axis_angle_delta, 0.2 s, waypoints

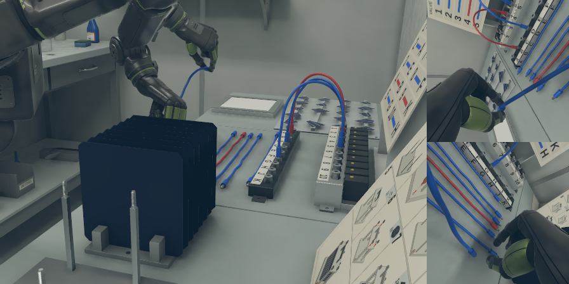R 361 -95 77, -15 -25 -96, 85 -52 1, 8, tips 15 30 124, 15 63 126, 6 43 74, -10 40 66, -21 39 60. L 511 156 196, 29 48 -83, -85 53 1, 0, tips 10 -38 124, 16 -58 126, 6 -45 63, -10 -43 56, -22 -41 51. Base. Camera 212 -1072 391, 24 92 -31, 97 -25 2

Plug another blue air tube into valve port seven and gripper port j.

right position: 0.0 0.0 0.0; thumb: 0.0 0.1 0.0; index: 0.0 0.0 0.0; middle: 0.0 0.0 0.0; ring: 0.0 0.0 0.0; little: 0.0 0.0 0.0
left thumb: 0.3 -1.1 -0.3; index: 0.2 1.3 -0.4; middle: 0.0 0.0 0.1; ring: 0.0 0.0 0.0; little: 0.0 0.0 0.0
base: 0.0 0.0 0.0
